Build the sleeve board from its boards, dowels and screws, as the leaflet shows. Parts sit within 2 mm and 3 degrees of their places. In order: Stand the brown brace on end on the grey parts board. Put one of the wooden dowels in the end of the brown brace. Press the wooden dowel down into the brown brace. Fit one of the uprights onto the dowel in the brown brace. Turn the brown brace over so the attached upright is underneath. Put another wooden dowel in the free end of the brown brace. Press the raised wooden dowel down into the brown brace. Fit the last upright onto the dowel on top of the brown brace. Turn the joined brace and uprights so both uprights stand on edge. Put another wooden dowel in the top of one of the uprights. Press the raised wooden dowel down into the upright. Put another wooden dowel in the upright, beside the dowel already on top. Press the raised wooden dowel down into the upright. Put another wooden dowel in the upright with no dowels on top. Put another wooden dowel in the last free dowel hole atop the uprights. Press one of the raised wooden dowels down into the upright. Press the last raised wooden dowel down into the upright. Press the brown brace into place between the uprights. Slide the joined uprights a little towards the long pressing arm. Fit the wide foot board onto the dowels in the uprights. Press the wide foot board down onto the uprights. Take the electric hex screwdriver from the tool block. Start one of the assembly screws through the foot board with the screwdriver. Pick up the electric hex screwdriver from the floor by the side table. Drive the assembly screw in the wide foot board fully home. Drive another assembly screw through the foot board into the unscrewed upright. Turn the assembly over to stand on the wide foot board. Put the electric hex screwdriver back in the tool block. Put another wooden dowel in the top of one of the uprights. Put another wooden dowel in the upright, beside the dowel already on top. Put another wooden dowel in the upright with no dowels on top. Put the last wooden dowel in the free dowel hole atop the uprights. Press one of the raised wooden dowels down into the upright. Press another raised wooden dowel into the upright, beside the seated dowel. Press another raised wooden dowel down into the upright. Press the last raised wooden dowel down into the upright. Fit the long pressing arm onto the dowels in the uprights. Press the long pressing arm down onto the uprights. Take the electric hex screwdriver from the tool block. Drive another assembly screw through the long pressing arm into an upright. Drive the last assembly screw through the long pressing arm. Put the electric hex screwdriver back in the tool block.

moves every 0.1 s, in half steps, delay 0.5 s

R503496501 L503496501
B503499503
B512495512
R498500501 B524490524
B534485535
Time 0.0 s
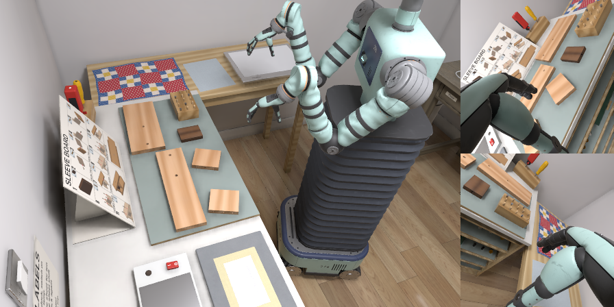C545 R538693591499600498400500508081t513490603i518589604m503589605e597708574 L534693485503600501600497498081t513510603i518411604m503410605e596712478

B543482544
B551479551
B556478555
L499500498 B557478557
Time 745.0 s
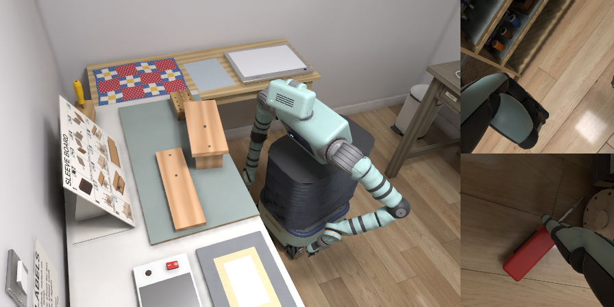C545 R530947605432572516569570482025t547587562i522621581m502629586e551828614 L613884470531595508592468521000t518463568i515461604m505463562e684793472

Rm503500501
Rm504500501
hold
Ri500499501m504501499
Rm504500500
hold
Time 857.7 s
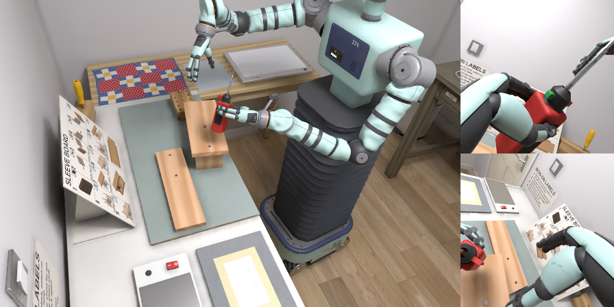C545 R478662507509599493438501422081t513489603i517588605m503590605e511657586 L502687489418510557555543572036t513482604i518434608m506434606e619716470

R501494502501500502500 L503490501469504523500
L503490501471504522500
L503488501471502522500e485490502
R504496500 L502488499469502523500
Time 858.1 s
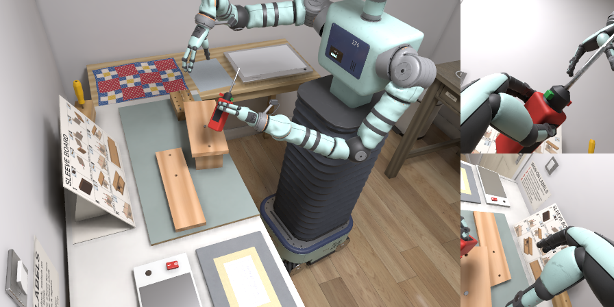C545 R476658508502600498438500422081t513489603i517588605m503590605e511652585 L502685490418510556549564560036t513482604i517434608m504435606e619717476

L503488498469502523500
L502490499471502522500
L501488502471502522500
L503488501469502523500
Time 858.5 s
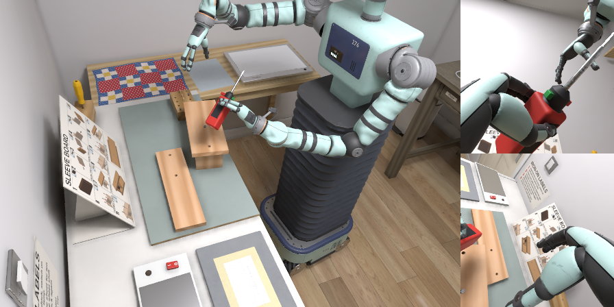C545 R475658509501600498438500422081t513489603i517588605m503590605e511652585 L503684491418510556537583541036t513482604i517434608m504435606e616716480

L504488500468502521500
L504490500470502520500
L503492501470502520500
L503494501468500521500
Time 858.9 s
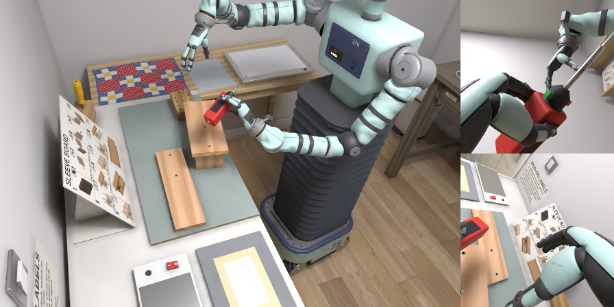C545 R476658509501600498438500422081t513489603i517588605m503590605e511652585 L503683491417508555522595520036t513482604i517434608m504435606e612714478

L502494499468500521500
L502494499468502521500
L503496501468500521500
L503494501470500520500
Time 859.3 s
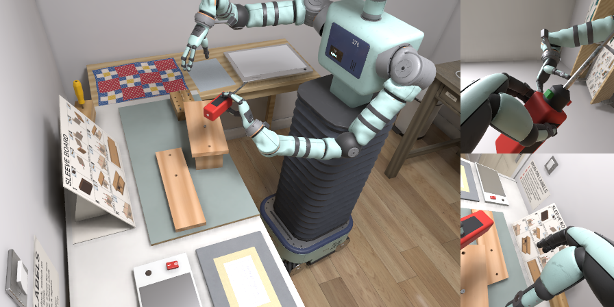C545 R476657509501600498438500422081t513489603i517588605m503590605e511652585 L503682491416508554507600496036t514482604i517434608m504435606e609711473

L504494500469500518500
L504494500467500519500
R508494498 L503494501468502521500
R511490496 L503494501468502521500
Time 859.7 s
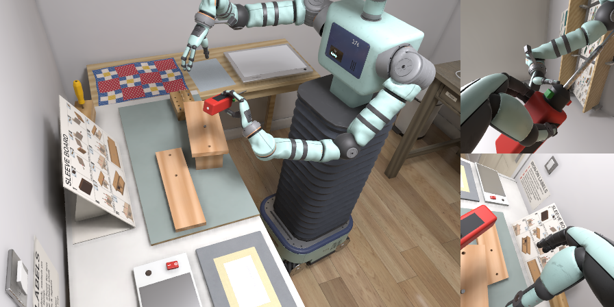C545 R475658509501600498438500422081t513489603i517588605m503590605e511652585 L503683491415507552491595472036t514483604i517434608m504435606e605707468

R515486494 L503496501467500519500
R519482489 L504494502470500520500
R526478485 L504494500470500520500
R531476482 L504494500468500521500
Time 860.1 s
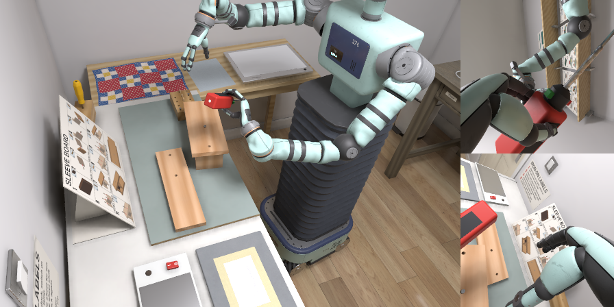C545 R476657508501600498438500422081t513489603i517588605m503590605e511652585 L503683491414506551475581447036t514483604i517434608m504435606e602703463

R532478479 L504494500467500519500
R533480478 L503494501467500519500
R535482477 L503496501468500521500
R537486476 L503494501470502520500
